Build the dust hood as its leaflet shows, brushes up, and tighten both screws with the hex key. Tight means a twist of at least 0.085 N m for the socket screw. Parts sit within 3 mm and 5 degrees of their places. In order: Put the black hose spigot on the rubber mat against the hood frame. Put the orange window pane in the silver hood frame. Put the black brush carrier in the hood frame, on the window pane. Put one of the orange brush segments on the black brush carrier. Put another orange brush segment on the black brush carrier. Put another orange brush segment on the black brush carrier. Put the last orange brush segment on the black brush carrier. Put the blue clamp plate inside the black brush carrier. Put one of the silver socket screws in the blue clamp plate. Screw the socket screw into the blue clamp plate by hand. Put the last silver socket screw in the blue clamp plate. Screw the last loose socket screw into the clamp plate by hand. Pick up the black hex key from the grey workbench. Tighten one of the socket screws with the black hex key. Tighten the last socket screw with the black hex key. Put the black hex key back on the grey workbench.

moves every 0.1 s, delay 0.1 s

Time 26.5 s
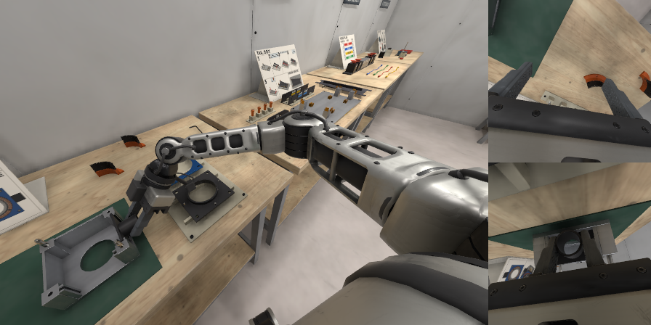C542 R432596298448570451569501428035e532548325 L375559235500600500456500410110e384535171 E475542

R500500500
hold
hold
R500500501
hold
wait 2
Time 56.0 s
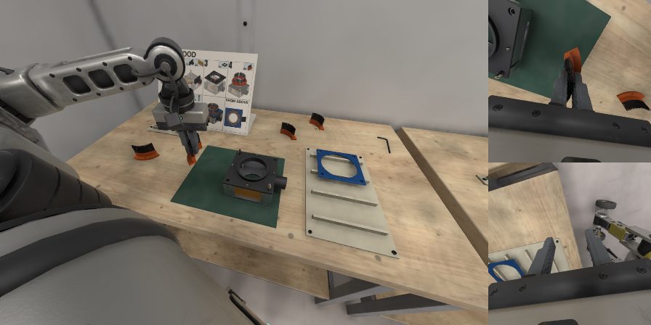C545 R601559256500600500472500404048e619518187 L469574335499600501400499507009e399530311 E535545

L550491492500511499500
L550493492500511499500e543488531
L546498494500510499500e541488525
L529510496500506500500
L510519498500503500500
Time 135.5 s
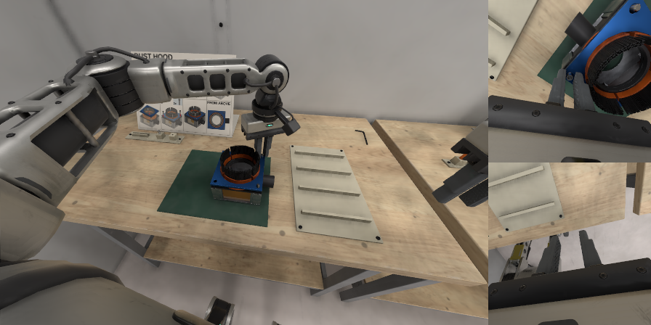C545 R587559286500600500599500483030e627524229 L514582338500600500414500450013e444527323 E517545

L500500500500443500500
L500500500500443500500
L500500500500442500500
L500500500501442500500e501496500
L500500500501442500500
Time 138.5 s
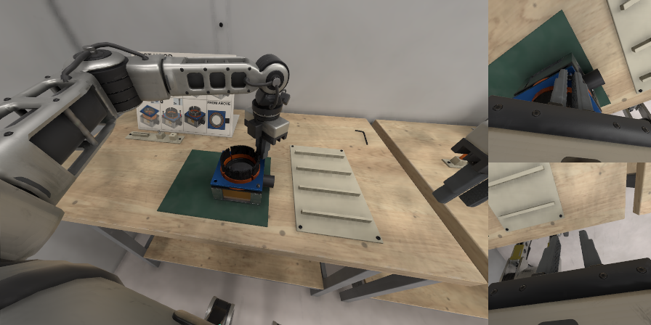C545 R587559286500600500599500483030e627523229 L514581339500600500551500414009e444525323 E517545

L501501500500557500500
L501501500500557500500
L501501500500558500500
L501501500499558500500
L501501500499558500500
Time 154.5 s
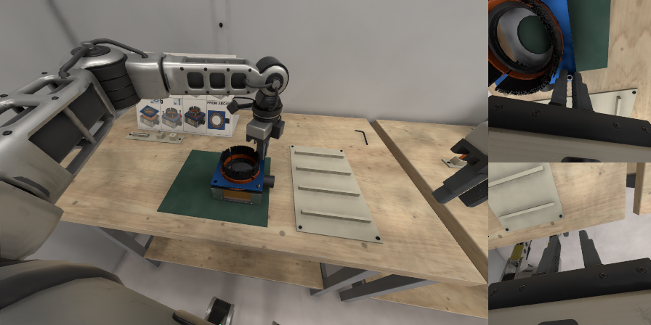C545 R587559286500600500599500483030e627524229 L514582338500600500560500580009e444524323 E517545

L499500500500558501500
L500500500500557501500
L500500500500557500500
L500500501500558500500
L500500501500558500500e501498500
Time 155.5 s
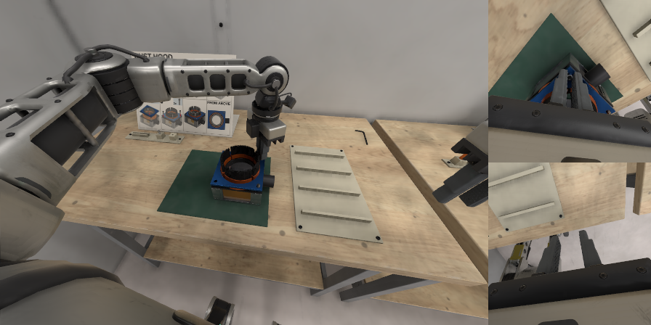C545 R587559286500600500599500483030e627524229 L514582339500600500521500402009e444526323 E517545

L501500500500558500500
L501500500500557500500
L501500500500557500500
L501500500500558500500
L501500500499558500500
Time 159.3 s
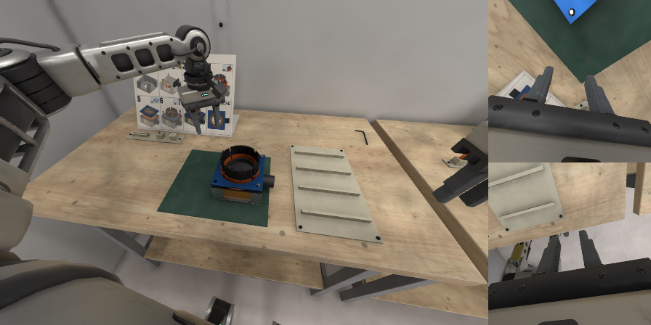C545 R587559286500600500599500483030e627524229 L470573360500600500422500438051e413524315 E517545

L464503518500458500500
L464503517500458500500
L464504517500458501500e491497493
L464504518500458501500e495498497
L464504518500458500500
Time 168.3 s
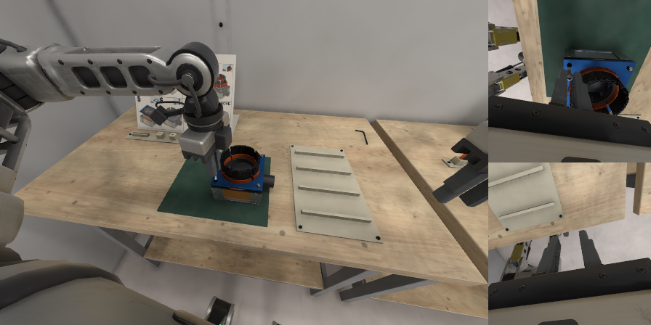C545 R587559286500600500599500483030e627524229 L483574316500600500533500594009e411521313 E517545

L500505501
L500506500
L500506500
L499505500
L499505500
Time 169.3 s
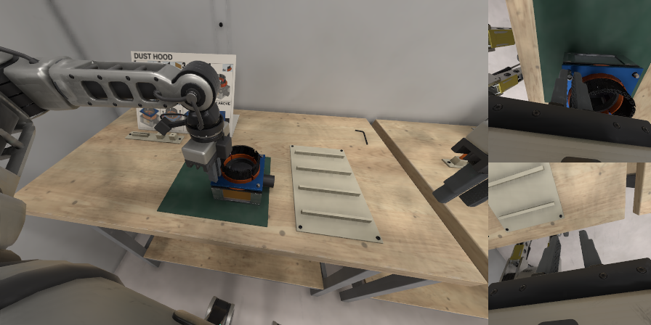C545 R587559286500600500599500483030e627524229 L483580316500600500533500594009e411523313 E517545

L500506499
L499505500
L499504501
L500500500
hold
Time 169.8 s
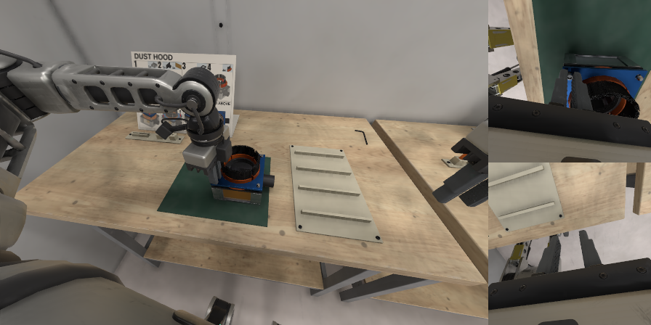C545 R587559286500600500599500483030e627524229 L483581316500600500533500594008e411524313 E517545

hold
hold
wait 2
L500500501500524500508
L500500501500548500500
L500500501500557500500
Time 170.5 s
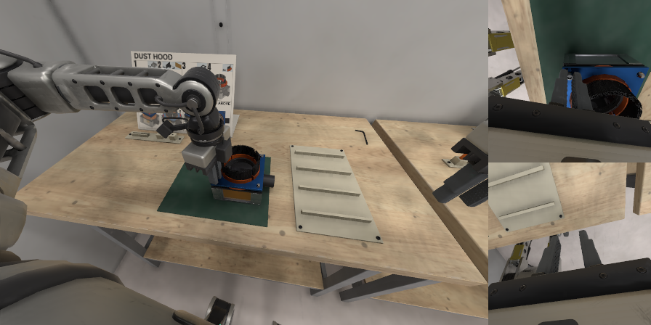C545 R587559286500600500599500483030e627524229 L483581316500600499556501583009e411525313 E517545

L500500501500558500500e499500500
L500500501500558499500
L501500502501558499500
L501500502501558499500
L501500501501558500500e500498500
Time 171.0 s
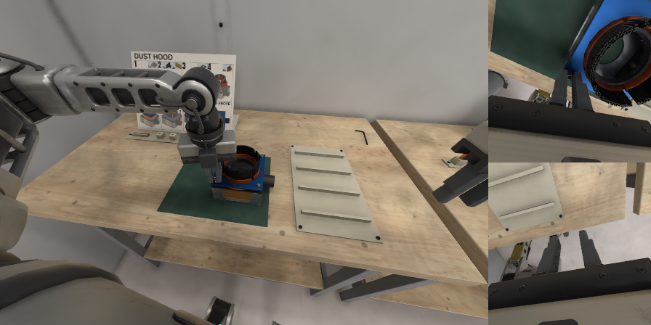C545 R587559286500600500599500483030e627524229 L483581316500600500599500489009e411526314 E517545

L501500501500557500500
L502500501500558500500
L502500501500558499500
L502500501500558499500
L502500501500558499500e499500500
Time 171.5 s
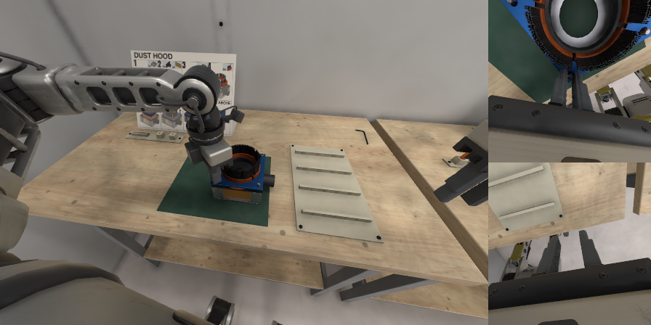C545 R587558286500600500599500483030e627523229 L483581316499600500536500407009e411526314 E517545

L501500501500558499500
L501500501500558499500
L501500501500558499500
L501500501500558499500e501501500
L501500501500558499500
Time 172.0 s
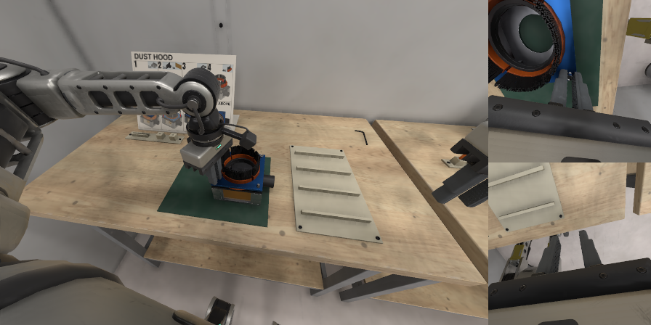C545 R587559286500600500599500483030e627523229 L483582316500600500434500425009e411528314 E517545

L501500501501558500500
L501500501501558500500e500498500
L501500501500558499500
L501500501500557499500
L501500501500557500500
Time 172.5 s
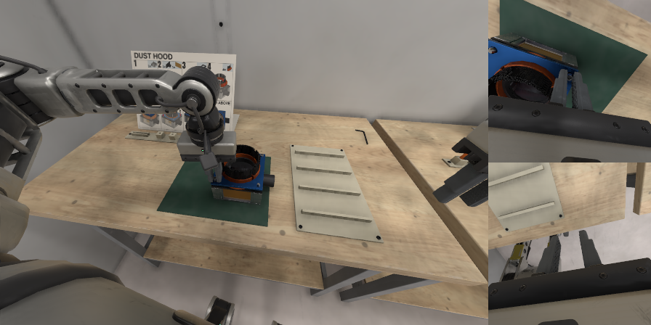C545 R587559286500600500599500483030e627523229 L483581316500600500401500514009e411527314 E517545

L502500501500558500500
L502500501500558500500e501499501
L502500501500554499500
L501500501501534499500
L501500501501512499500
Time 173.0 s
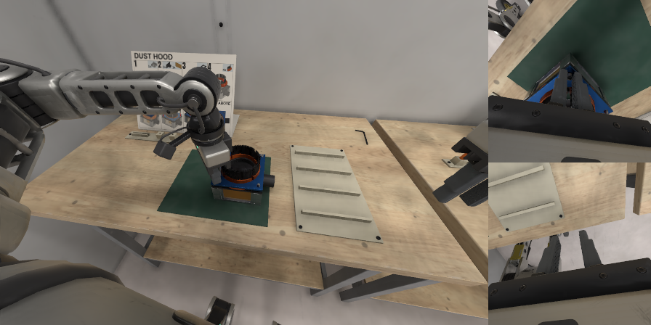C545 R587559286500600500599500483030e627523229 L483581316500600499470501595009e411528314 E517545

hold
L501500501500500500500
hold
L501500501500496500515
L501500501500475499504
L501500500500453500500
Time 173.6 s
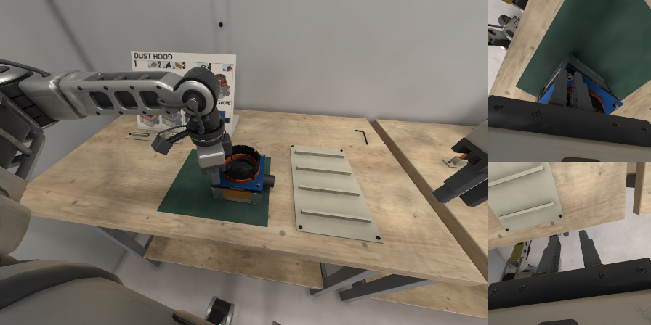C545 R587559286500600500599500483030e627523229 L483581316500600500468500595024e411528314 E517545

L500500499500444500500e501497500
L500500500500443500500
L500499501500442500500
L500500500500442500500
L500500500500443500500e499496499
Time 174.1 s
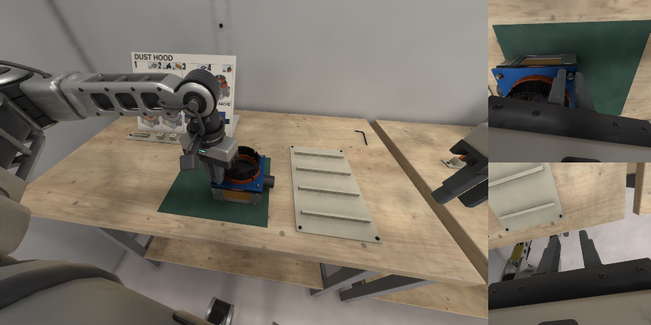C545 R587560286500600500599500483030e627524229 L483582316500600500402500519013e411529314 E517545

L500500500500443500500
L500499500500442500500
L500499500500442500500
L500500500500442500500
L500500500500442500500
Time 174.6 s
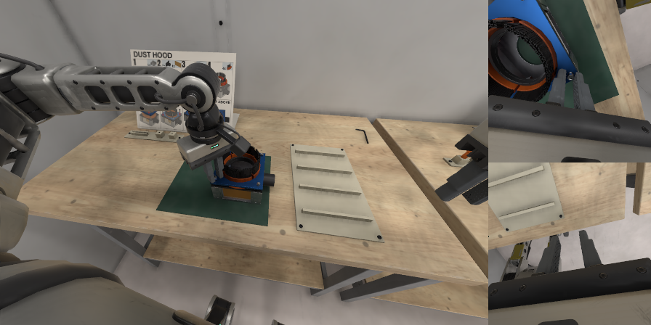C545 R587558286500600500599500483030e627523229 L483580316500600500429500429013e411526314 E517545

L500500500500443500500e500496500
L500500500500443500500
L500500500500442500500
L500501500500442500500
L500500500500443500500e501498500
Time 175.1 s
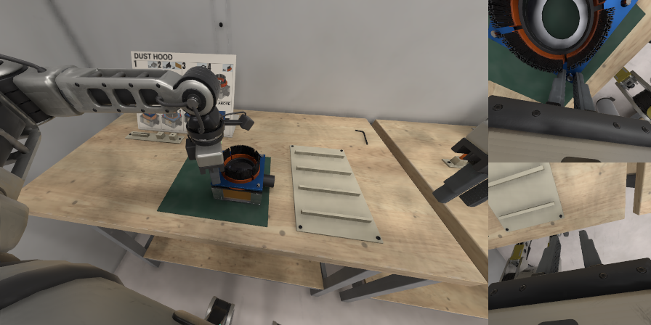C545 R587559286500600500599500483030e627523229 L483581316500600500540500408013e411526314 E517545

L500499500500443500500
L500499499500442500500
L500500499500442500500e501497500
L500500500500442500500
L501500500500443500500
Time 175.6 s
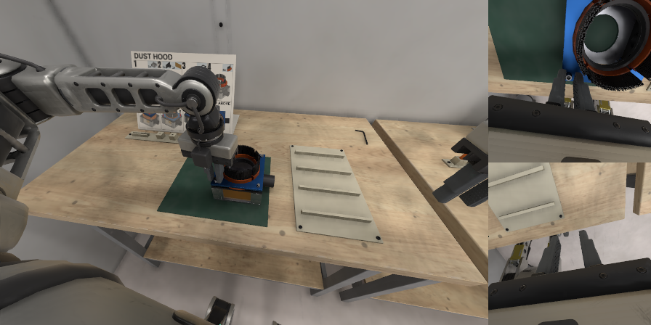C545 R587559286500600500599500483030e627524229 L483581316500600500600500493013e411525313 E517545

L500500500500443500500
L500500500500442500500e501497500
L500500500500442500500
L500500500500450500500
L500501500500491500500
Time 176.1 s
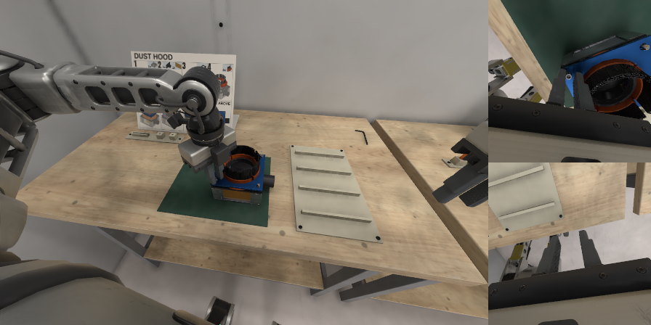C545 R587559286500600500599500483030e627524229 L483581316500600500554500584013e411525314 E517545

L500501500500534500495e501499500
L500500500499554500500
L501499501500558500500
L501499501500558499500
L501499502500558499500e500501500
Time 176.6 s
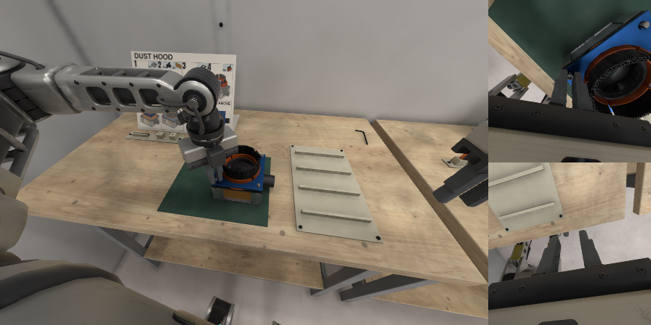C545 R587559286500600500599500483030e627523229 L483581316499600499595501530009e411526314 E517545

L501500502501558499500
L501500502501558499500
L502500502500558499500e500500500
L502500501500557500500
L502499501501557499500
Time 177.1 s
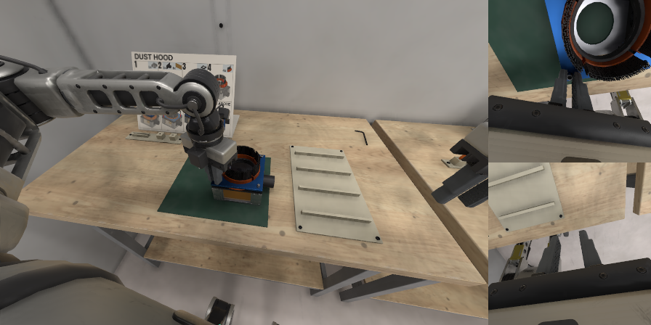C545 R587559286500600500599500483030e627524229 L483582316499600499571500430009e411526314 E517545

L502499501500558499500
L501499501500558499500e501501500
L501499501500558499500
L501499501500558499500
L501500501501558499500e499499499
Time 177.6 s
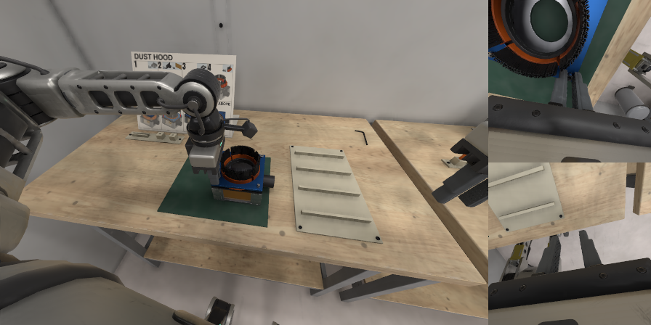C545 R587559286500600500599500483030e627524229 L483582316500600499471499404009e411528314 E517545

L501500501501558499500
L501500501500557500500
L501499501500557500500
L501499501500558499500e501499500
L502499501500558499500
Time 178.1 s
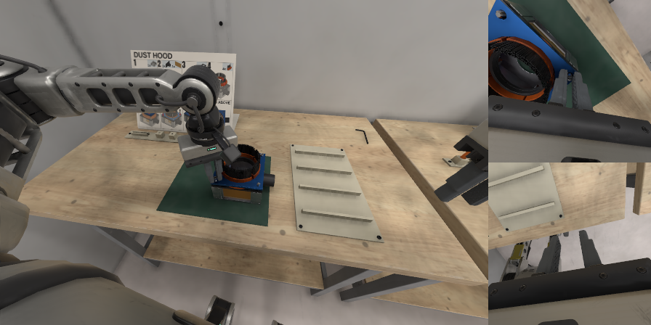C545 R587558286500600500599500483030e627523229 L483581316500600500402500481009e411527314 E517545

L502500501501557499500
L502500501501557499500
L501500501500558500500
L501500501500558500500e500498500
L501500501500554500500
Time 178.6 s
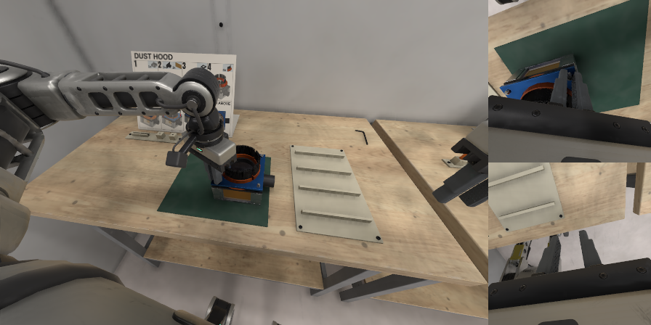C545 R587559286500600500599500483030e627524229 L483581316500600499438500578009e411528314 E517545

L501500501500534499500
hold
hold
hold
L501500501501476500504
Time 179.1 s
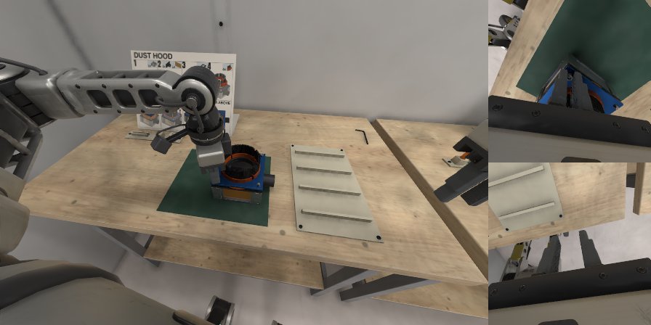C545 R587558286500600500599500483030e627523229 L483581316500600499475501597009e411528314 E517545

L501499501501451500500
L501500500500442500500
L500500499500442500500e500496500
L500500500500443500500
L500500500500443500500
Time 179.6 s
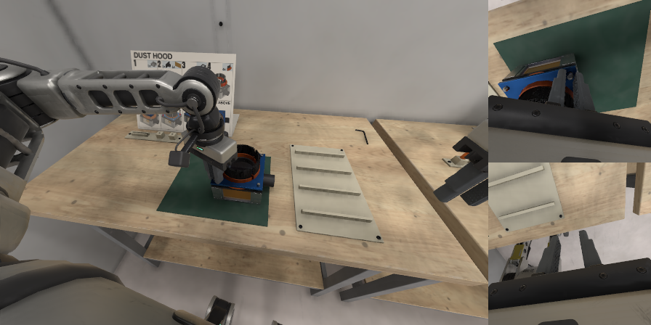C545 R587559286500600500599500483030e627523229 L483581316500600500413500550013e411527314 E517545

L501500500500442500500
L501500500500442500500
L500500500500442500500e500497500
L500499500500442499500
L500499500500443499500
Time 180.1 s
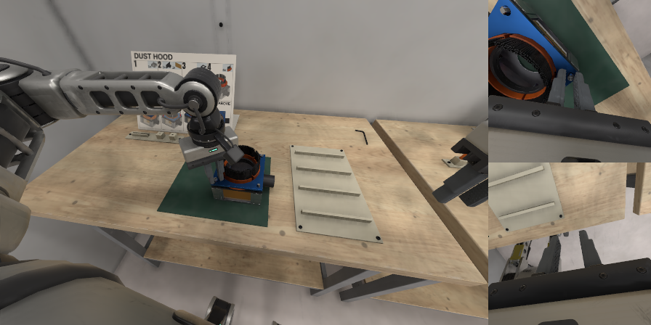C545 R587560286500600500599500483030e627524229 L483582316500600500422500437013e411527314 E517545

L500500500500443500500
L500500500500442500500e502497500
L500500500500442500500
L500500500500443500500
L500500500500443500500
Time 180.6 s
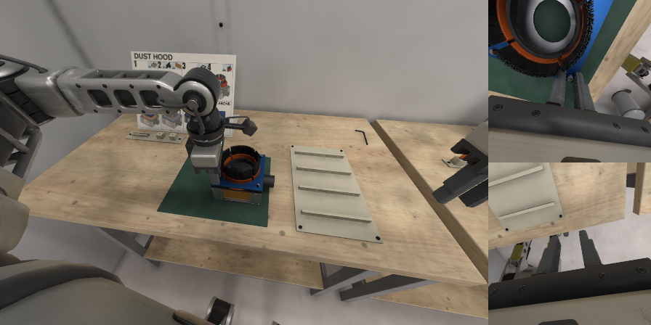C545 R587559286500600500599500483030e627524229 L483581316500600500519500402013e411527314 E517545

L500500500500442500500e501497500
L499500500500442500500
L500500500500442500500
L500500500500443500500
L500500500500443500500e501497500
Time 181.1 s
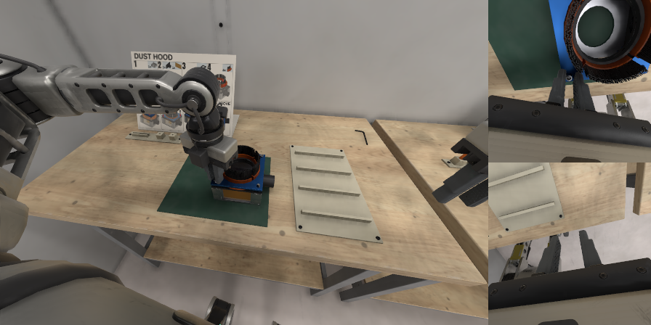C545 R587559286500600500599500483030e627524229 L483581316500600500592500461013e411526314 E517545

L500500500500442500500
L500500500500442500500
L500500500500443500500e501497500
L500500500500443500500
L500500500500450500500
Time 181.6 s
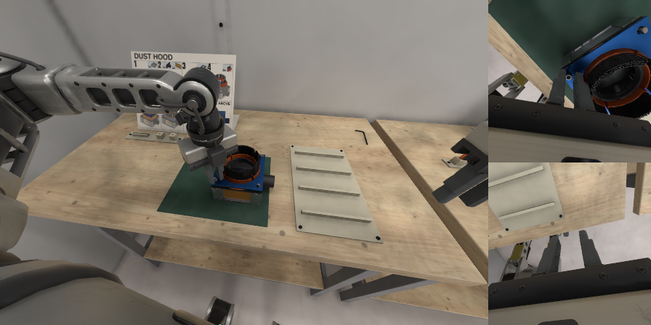C545 R587559286500600500599500483030e627524229 L483581316500600500570500571013e411524313 E517545

L500500500500490500500
L500500500500534500495
L500500500500554500500e501499500
L501500501500557500500
L501500501500558500500
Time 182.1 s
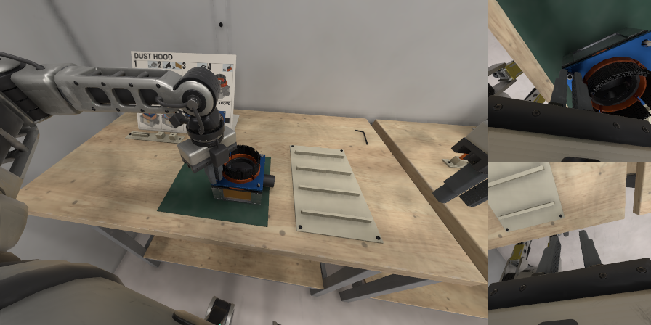C545 R587559286500600500599500483030e627524229 L483581316500600500581500559009e411525314 E517545

L501500501500558499500
L501500501500558499500
L501500501500558499500e501500500
L501500501500558499500
L502500501501558499500
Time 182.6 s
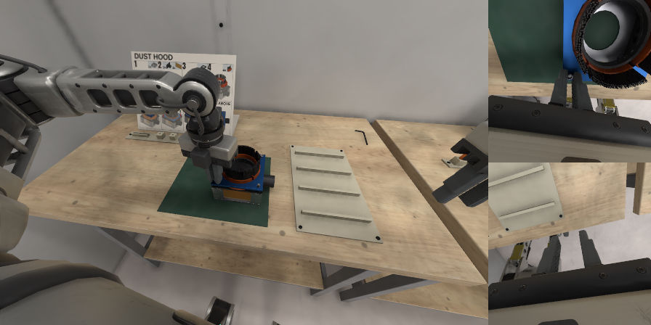C545 R587560286500600500599500483030e627524229 L483582316499600499585500447009e411527314 E517545

L502500501501558499500
L501500501500558500500e500499500
L501500501500558500500
L501500500500557499500
L502500500500557499500
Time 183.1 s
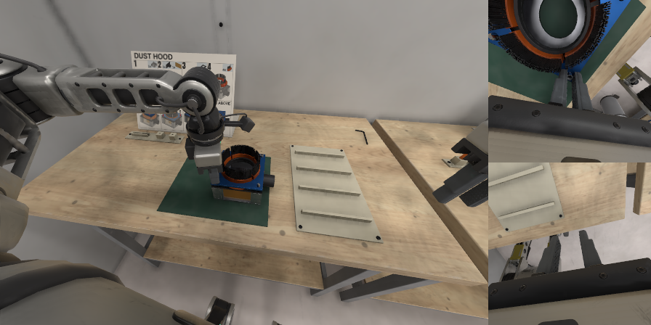C545 R587559286500600500599500483030e627523229 L483581316499600500503500400009e411526314 E517545

L502500500500558500500e501499501
L502500500500558500500
L501500501500558499500
L501500501500558499500
L501501501500557500500
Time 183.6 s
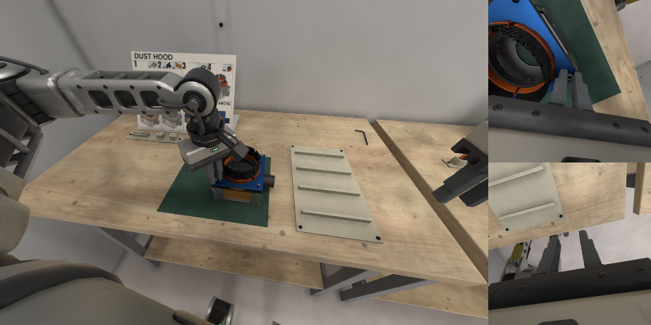C545 R587559286500600500599500483030e627524229 L483582316500600500408500461009e411528314 E517545

L501501501500557500500e500498500
L501501500500558499500
L502501500500558499500
L502500500500558500500
L502500500500558500500
